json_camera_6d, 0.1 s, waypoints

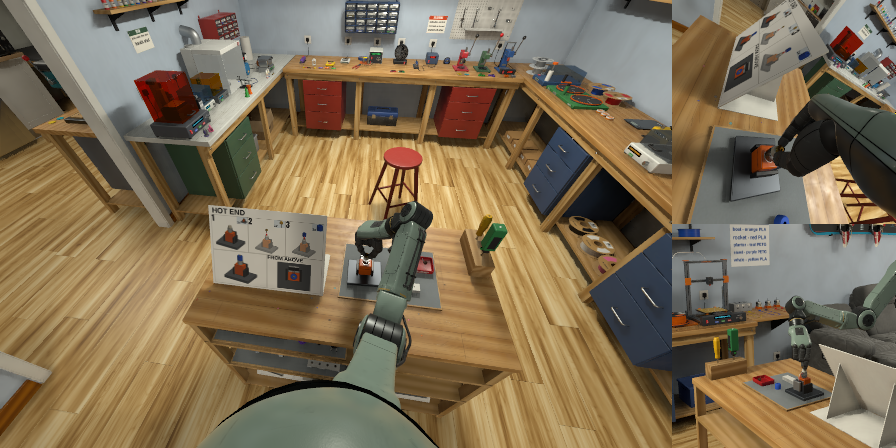R 110 104 922, 0 71 71, -81 -41 41, 1, tips 19 42 148, 22 71 150, 8 54 76, -13 51 68. Base. Camera 865, 0 -70 -71
{"arm": {"position": [0.110, 0.104, 0.922], "rotation": [-0.581, 0.575, -0.576, -0.814, -0.408, 0.413], "gripper": 0.001, "thumb": [0.019, 0.042, 0.148], "index": [0.022, 0.071, 0.150], "middle": [0.008, 0.054, 0.076], "ring": [-0.013, 0.051, 0.068]}, "base": [0.000, 0.000, 0.000]}

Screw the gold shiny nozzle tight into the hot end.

{"arm": {"position": [0.109, 0.104, 0.921], "rotation": [-0.955, 0.209, -0.211, -0.297, -0.676, 0.674], "gripper": 0.000, "thumb": [0.021, 0.052, 0.145], "index": [0.023, 0.060, 0.147], "middle": [0.008, 0.053, 0.077], "ring": [-0.013, 0.050, 0.069]}, "base": [0.000, 0.000, -0.001]}
